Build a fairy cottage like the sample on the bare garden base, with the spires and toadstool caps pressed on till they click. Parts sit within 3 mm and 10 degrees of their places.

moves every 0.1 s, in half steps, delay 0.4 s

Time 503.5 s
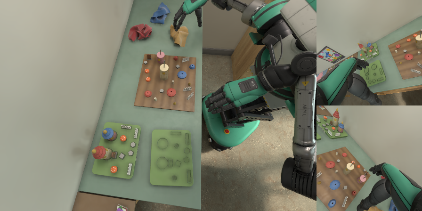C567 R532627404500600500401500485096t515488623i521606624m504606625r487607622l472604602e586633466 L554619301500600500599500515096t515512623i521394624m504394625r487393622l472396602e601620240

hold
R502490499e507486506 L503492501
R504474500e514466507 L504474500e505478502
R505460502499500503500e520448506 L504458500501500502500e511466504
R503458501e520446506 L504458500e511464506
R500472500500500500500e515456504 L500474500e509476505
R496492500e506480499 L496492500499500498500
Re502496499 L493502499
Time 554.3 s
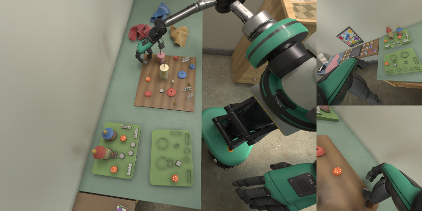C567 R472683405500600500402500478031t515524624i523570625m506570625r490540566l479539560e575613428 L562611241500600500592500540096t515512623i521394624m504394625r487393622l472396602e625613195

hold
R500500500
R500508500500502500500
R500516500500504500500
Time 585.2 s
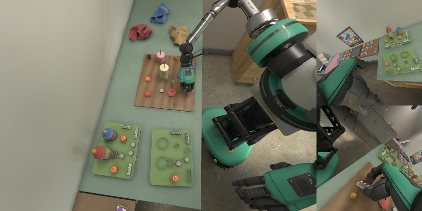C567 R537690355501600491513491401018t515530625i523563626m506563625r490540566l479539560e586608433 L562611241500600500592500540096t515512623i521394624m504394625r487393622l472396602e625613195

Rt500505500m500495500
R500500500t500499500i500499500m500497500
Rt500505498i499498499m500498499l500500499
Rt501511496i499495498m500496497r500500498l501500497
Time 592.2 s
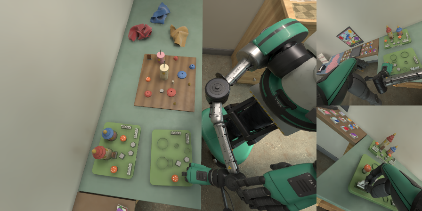C567 R530686236491600501401491513000t515539624i524552625m506554625r490543556l478541551e556636319 L562611241500600500592500540096t515512623i521394624m504394625r487393622l472396602e625613195

R502506499
R500506500
R500506500
R500506500
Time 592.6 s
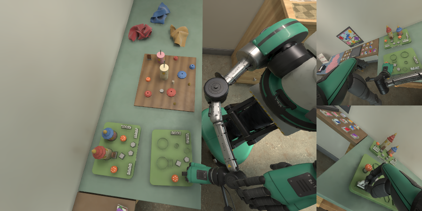C567 R530687236491600499401491512000t515539624i524552625m506554625r490543556l478541551e556637319 L562611241500600500592500540096t515512623i521394624m504394625r487393622l472396602e625613195

R500508500
R500500500
hold
hold
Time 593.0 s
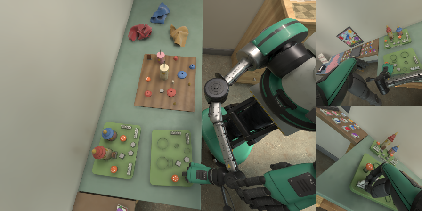C567 R531688236491600499401491512000t515539624i524552625m506554625r490543556l478541551e556638319 L562611241500600500592500540096t515512623i521394624m504394625r487393622l472396602e625613195

hold
hold
hold
hold
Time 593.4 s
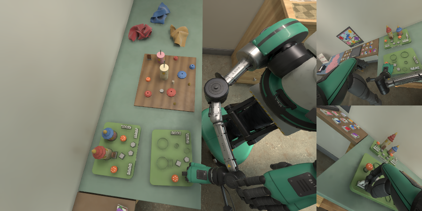C567 R531688236491600499401491512000t515539624i524552625m506554625r490543556l478541551e556638320 L562611241500600500592500540096t515512623i521394624m504394625r487393622l472396602e625613195

R499494498
R499490498
R500486500
R501484502e494484501
R501488502
R500494500
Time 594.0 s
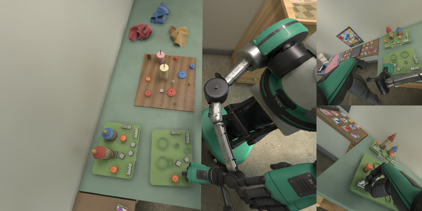C567 R531688236491600499401491511000t515539624i524552625m506554625r490543556l478541551e556637319 L562611241500600500592500540096t515512623i521394624m504394625r487393622l472396602e625613195

hold
hold
hold
R501502502502498499500
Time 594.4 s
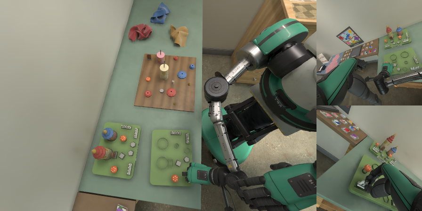C567 R531685236491600499401491512000t515539624i524552625m506554625r490543556l478541551e555635319 L562611241500600500592500540096t515512623i521394624m504394625r487393622l472396602e625613195

R501504502503498497500
R498506501
R500506500502500499500
R500508500
R500508500
R500506500
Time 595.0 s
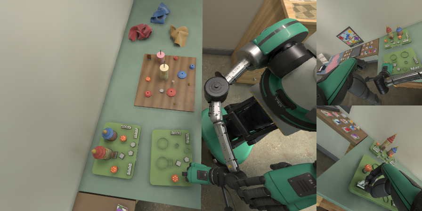C567 R531686237492600501401492511000t515539624i524552625m506554625r490543556l478541551e555636319 L562611241500600500592500540096t515512623i521394624m504394625r487393622l472396602e625613195

R501506502
R501506502
R500506500
R500506500
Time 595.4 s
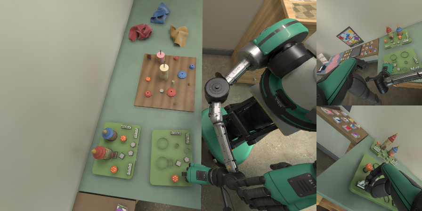C567 R530688236492600501401492511000t515539624i524552625m506554625r490543556l478541551e556636319 L562611241500600500592500540096t515512623i521394624m504394625r487393622l472396602e625613195

R500506500
hold
R500500500
hold
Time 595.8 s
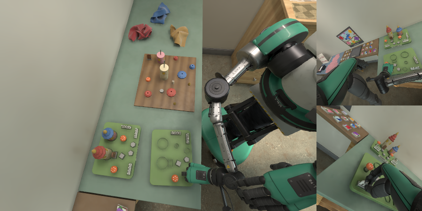C567 R530689236492600501401492511000t515539624i524552625m506554625r490543556l478541551e556637319 L562611241500600500592500540096t515512623i521394624m504394625r487393622l472396602e625613195

R500500500
hold
hold
hold
Rt502509497i499495499m500497499
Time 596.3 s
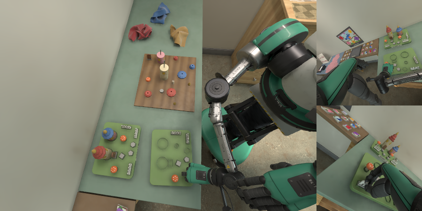C567 R530689236492600501401492511000t515540624i524552625m506554625r490543556l478541551e556637319 L562611241500600500592500540096t515512623i521394624m504394625r487393622l472396602e625613195

Rt501502500i500499500m500499500
Rt500499500i500501500m500501500
Rt500499500m500501500
Rt500498499i500502499m500502499
Rt500498500i500503500m500503500
Rt500495500i500507500m500505500r500499502l500499501
Rt500496500r500497503l501498505
Ri500503500m500502500r500498506l500499504
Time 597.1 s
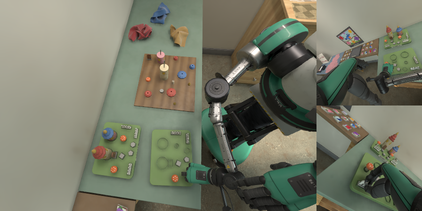C567 R530689236492600501401492511003t515537624i524554626m506556625r490543556l478541551e556637319 L562611241500600500592500540096t515512623i521394624m504394625r487393622l472396602e625613195

Ri500501500r500499504l500499503
R500496500l501499504
R498486501r500500502l501499504
R499472503r500500502
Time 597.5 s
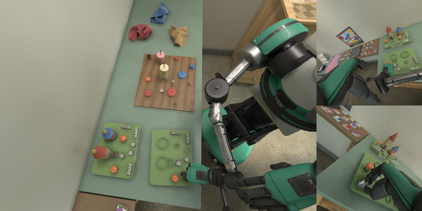C567 R530689236492600501401492511013t515533624i524560625m506561625r490541559l478540554e556637319 L562611241500600500592500540096t515512623i521394624m504394625r487393622l472396602e625613195

R499458503r500500502e488472503
R494452511500502500500t500497500i500503500m500503500r500500502l500500501e482460508
R479452533500508500500r500500502e473466523
R466458556500516500500e465466539
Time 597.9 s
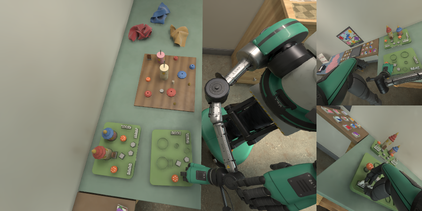C567 R530687236492600501401492510013t515533624i524561625m506561625r490540563l479539558e555636319 L562611241500600500592500540096t515512623i521394624m504394625r487393622l472396602e625613195

R456466578502520499500e459470555
R450472591502524499500e459480566
R449478599501526497500e463492571
R449482599500526500500e467488574
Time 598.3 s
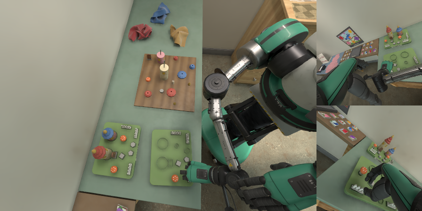C567 R528678241492600501401492514018t515530624i524563625m507563625r490540565l479539559e550629324 L562611241500600500592500540096t515512623i521394624m504394625r487393622l472396602e625613195

R453486601500526500500e469470575
R453490603502526499500e474452575
R456488604502526499500e480440574
R458490604502526499500e487444571
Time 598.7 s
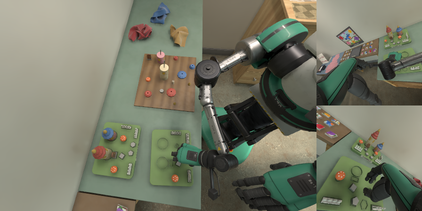C567 R517672260493600502405492531019t515530624i524564625m507564625r490540566l479539560e542625338 L562611241500600500592500540096t515512623i521394624m504394625r487393622l472396602e625613195

R460490603502526499500e492464571
R460492603502526499500e496472571
R461494605502526499500e500474570
R461492605500526500500e504482568
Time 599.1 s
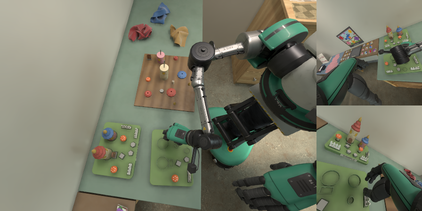C567 R508670281493600504413492548019t515530624i524564625m507564625r490540566l479539560e537615354 L562611241500600500592500540096t515512623i521394624m504394625r487393622l472396602e625613195

R464496603500526500500e506494569
R467498604502526499500e508500564
R470500607502526499500e512502567
R470498607500526500500e515502565
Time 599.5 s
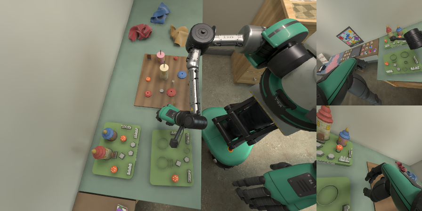C567 R499669303493600505423492563019t515530624i524564625m507564625r490540566l479539560e537610369 L562611241500600500592500540096t515512623i521394624m504394625r487393622l472396602e625613195

R470498607500526500500e518500562
R471498609502526499500
R473500608502526499500
R475502607500526500500
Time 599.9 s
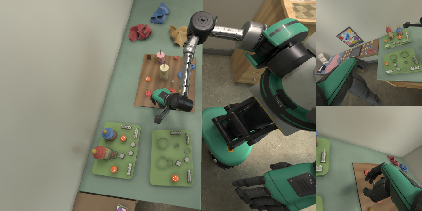C567 R493669325495600506436492576019t515530624i524564625m507564625r490540566l479539560e540610384 L562611241500600500592500540096t515512623i521394624m504394625r487393622l472396602e625613195

R476504609501526502500
R478504610503526501500
R480504609502526499500e525502542
R482506608500526500500e522502536
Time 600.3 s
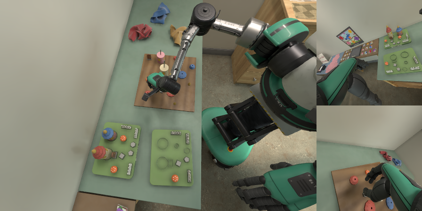C567 R487668348497600507452492587019t515530624i524564625m507564625r490540566l479539560e544611396 L562611241500600500592500540096t515512623i521394624m504394625r487393622l472396602e625613195

R483508610500526500500e524502535
R483510612501526502500
R485510611501526502500
R488514608502524499500
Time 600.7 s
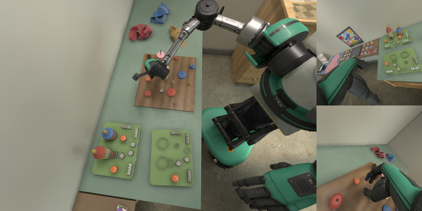C567 R482670371498600508469492595019t515530624i524564625m507564625r490540566l479539560e549612405 L562611241500600500592500540096t515512623i521394624m504394625r487393622l472396602e625613195

R490518607502524499500
R491522600501522502500
R496526585501520502500
R499526562501514502500
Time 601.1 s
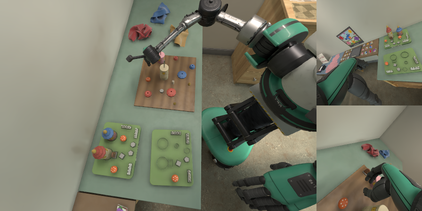C567 R479672394499600508487492599019t515530624i524564625m507564625r490540566l479539560e554614411 L562611241500600500592500540096t515512623i521394624m504394625r487393622l472396602e625613195

R499524538501508502500
R499516518
R500508504502502499500
hold
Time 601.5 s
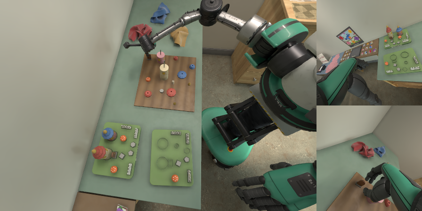C567 R477677413501600508502492600019t515530624i524564625m507564625r490540566l479539560e555616413 L562611241500600500592500540096t515512623i521394624m504394625r487393622l472396602e625613195

hold
R502508499
R502518499500498500500e499494498
R502528499e499500498
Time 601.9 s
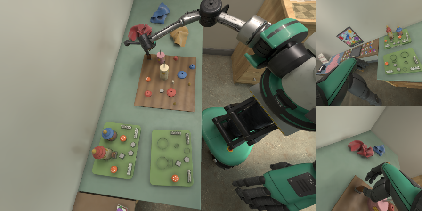C567 R477680417501600509505491599019t515530624i524564625m507564625r490540566l479539560e555617413 L562611241500600500592500540096t515512623i521394624m504394625r487393622l472396602e625613195

R502532499e502506499
R502534499e498510496
R500524500t500502500i500497500m500497500
R500514500t500504500i500495500m500495500
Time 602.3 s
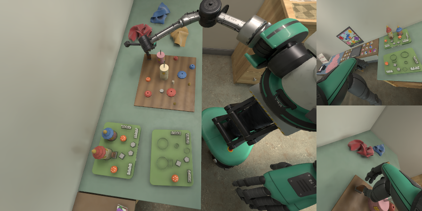C567 R477683417501600509504491600019t515530624i524564625m507564625r490540566l479539560e555616412 L562611241500600500592500540096t515512623i521394624m504394625r487393622l472396602e625613195

R500508500i500495500m500495500
Rt500504500i500495500m500495500
Rt500503500i500495500m500495500
Rt500503500i500494500m500495500
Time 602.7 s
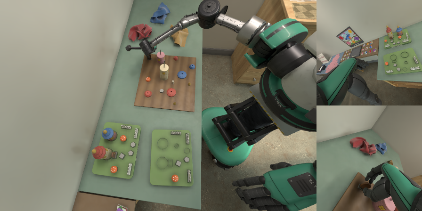C567 R477689417501600509504491600017t515531624i524562625m507562625r490540566l479539560e554618412 L562611241500600500592500540096t515512623i521394624m504394625r487393622l472396602e625613195

Rt500503500i500494500m500495500
Rt500501500i499499500m500499500
Rt501506498i499498498m499498498r500500499l500501499
Rt501512496i498496497m499496497r500500497l501500497
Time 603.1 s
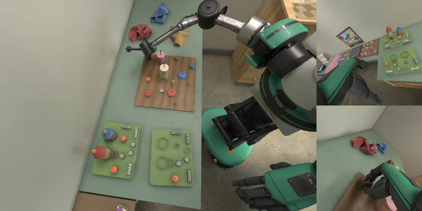C567 R477689416501600509504491600006t515535624i524556626m507556625r490540566l479539560e554618411 L562611241500600500592500540096t515512623i521394624m504394625r487393622l472396602e625613195

Rt502514495i499494497m499494497l501501497
R500498500m500494497r500500497
R500490500t501512496i499493498r500500497l501500498
R499480498l500500498
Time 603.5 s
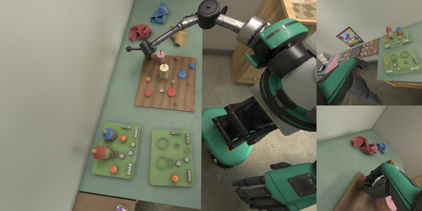C567 R477689416501600509504491600003t515536624i524554625m506554625r490540565l478539559e554618411 L562611241500600500592500540096t515512623i521394624m504394625r487393622l472396602e625613195

R502470484500496500500r500500497l500500498
R506462463500490500500
R512460433500482500500r500501497l500501498
R518464411500476500500
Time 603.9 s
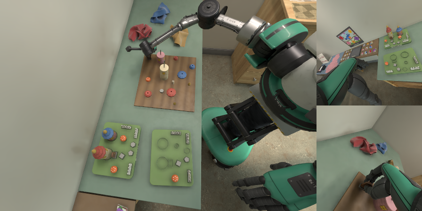C567 R477688416501600509504491600002t515537624i524554625m507554625r490540561l479539556e554618412 L562611241500600500592500540096t515512623i521394624m504394625r487393622l472396602e625613195

R521472397500472500500
R520476391500472500500r499501499l500501498e491486489
R521482388499470498500
R521486388499470498500
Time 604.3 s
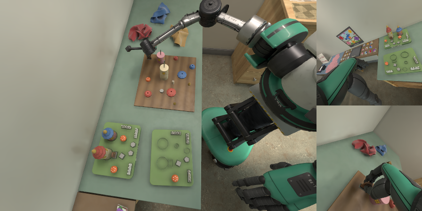C567 R479681407500600509495491599002t515537624i524553625m507554625r490541558l479540553e556616413 L562611241500600500592500540096t515512623i521394624m504394625r487393622l472396602e625613195

R523490387499470498500r500501499
R521490384498470501500
R522492386498470501500e471492458
R522492386499470498500e472484456
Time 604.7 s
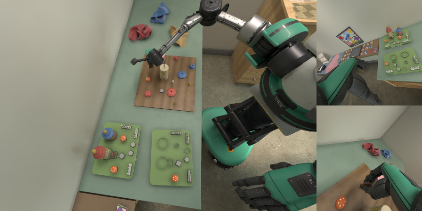C567 R483676384498600509474491596002t515537624i524553625m507554625r490542557l478541551e553614410 L562611241500600500592500540096t515512623i521394624m504394625r487393622l472396602e625613195

R522492386499468498500
R522494386499468498500
R522498386500470500500
R520498386498470501500e474496440
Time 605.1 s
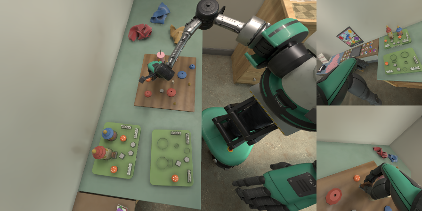C567 R488675360496600508454491588002t515537624i524553625m507554625r490542556l478541551e547613402 L562611241500600500592500540096t515512623i521394624m504394625r487393622l472396602e625613195

R521498388498470501500e477494438
R524500389499470498500e480494434
R524500389499470498500e483494427
R524502389500468500500
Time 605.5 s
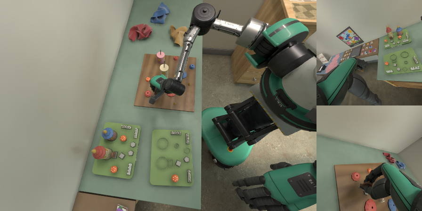C567 R492674336495600507435491576002t515537624i524553625m507554625r490542556l478541551e541612389 L562611241500600500592500540096t515512623i521394624m504394625r487393622l472396602e625613195

R521502388498468501500
R523504387498470501500
R521504388498470501500e498502420
R520504386498468501500e502500420
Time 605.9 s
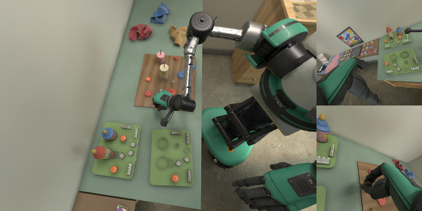C567 R497674312494600506420492560002t515537624i524553625m507554625r490542556l478541551e538611374 L562611241500600500592500540096t515512623i521394624m504394625r487393622l472396602e625613195

R520504386498468501500e507502421
R522508386498470501500e512506418
R521512388500470500500
R521514393500470500500
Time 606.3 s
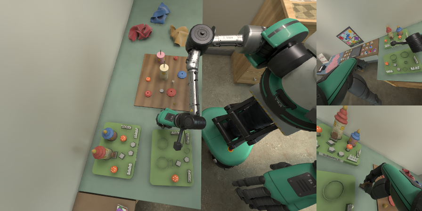C567 R501675289493600504409492541002t515537624i524553625m507554625r490542556l478541551e537612358 L562611241500600500592500540096t515512623i521394624m504394625r487393622l472396602e625613195

R518518407498474501500
R515520426498480501500
R510518452498486501500
R505516476
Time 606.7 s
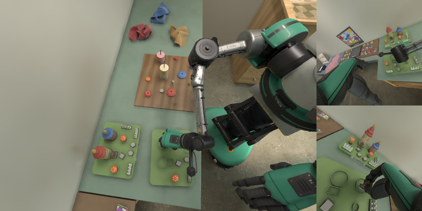C567 R506677265492600503402492520002t515537624i524553625m507554625r490542556l478541551e540614341 L562611241500600500592500540096t515512623i521394624m504394625r487393622l472396602e625613195

R499508494498498501500
hold
hold
R500500500
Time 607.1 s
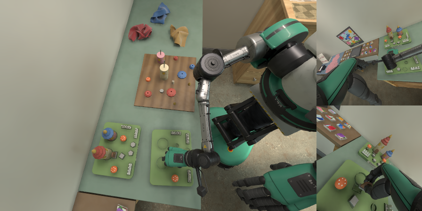C567 R509681251492600502401492507002t515537624i524553625m507554625r490542556l478541551e544618332 L562611241500600500592500540096t515512623i521394624m504394625r487393622l472396602e625613195

hold
R500506500499498498500e499496503
R501510502497496499500
R501512502
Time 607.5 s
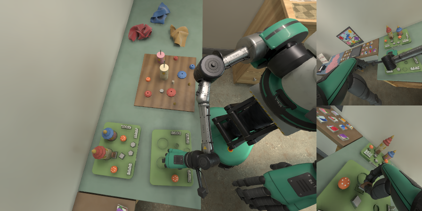C567 R509682250492600501401492506002t515537624i524553625m507554625r490542556l478541551e544618332 L562611241500600500592500540096t515512623i521394624m504394625r487393622l472396602e625613195

R501512502
R501512502
R501510502
R500508500
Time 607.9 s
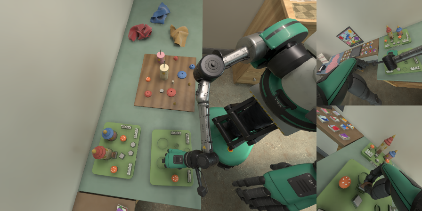C567 R509684250492600500400493505002t515537624i524553625m507554625r490542556l478541551e543618333 L562611241500600500592500540096t515512623i521394624m504394625r487393622l472396602e625613195

R500508500
hold
hold
hold
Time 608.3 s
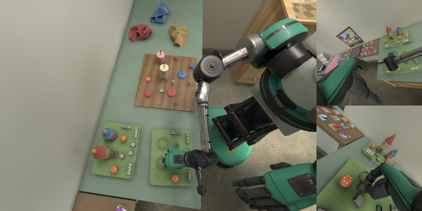C567 R509686250492600500400493505002t515537624i524553625m507554625r490542556l478541551e544619333 L562611241500600500592500540096t515512623i521394624m504394625r487393622l472396602e625613195

Rt501506498i499497499m500497499
Rt501500500i500499500m500499500
Rt500499500i500501500m500501500
Rt500499500i500502500m500502500
Rt500498500i500503500m500503500
